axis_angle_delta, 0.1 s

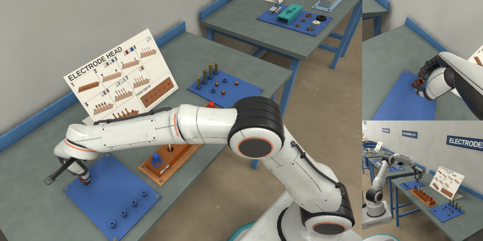R 668 424 64, 0 1 -100, 99 12 0, 32, tips 21 39 176, 33 93 178, 9 93 178, -14 57 94, -30 55 84. Base. Camera 46 449 826, 54 -41 -73, -66 -75 -7

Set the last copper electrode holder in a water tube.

position: 0.0 0.0 -0.7; rotation: 0.51 -0.75 -0.43 0.1; thumb: 0.0 0.0 0.0; middle: 0.0 0.0 0.0; ring: 0.0 0.0 0.0; little: 0.0 0.1 -0.1
base: 0.0 0.0 0.0
